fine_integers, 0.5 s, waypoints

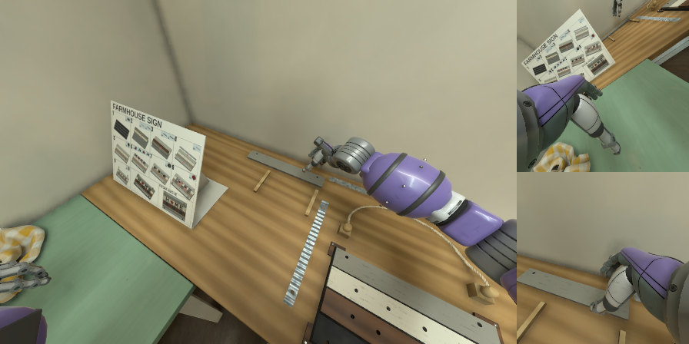R 621 -187 63, 25 42 -87, 86 -50 1, 66, tips 15 8 124, 23 89 126, 6 90 125, -10 40 66. L 191 458 108, 0 0 -100, -86 50 0, 96, tips 15 12 123, 21 -106 124, 4 -106 125, -13 -107 122. Base. Head 0 47. Camera 162 0 500, 69 0 -73, 0 -100 0
62149,-18742,6278,-24413,-14081,-6511,6647,1493,805,12444,2333,8925,12555,610,8979,12524,-991,4012,6571,19055,45791,10821,15634,-27216,-24,9600,1503,1200,12308,2110,-10567,12423,398,-10621,12530,-1253,-10690,12154,0,0,0,2,8161

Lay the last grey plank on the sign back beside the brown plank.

68139,-10774,6337,-27321,-15892,-155,6592,1490,637,12440,2335,8689,12559,612,8790,12520,-993,4012,6566,19051,45794,10813,15635,-27217,-8,9600,1502,1200,12308,2110,-10567,12423,397,-10621,12530,-1254,-10690,12154,-22,-17,-1,-4,8174
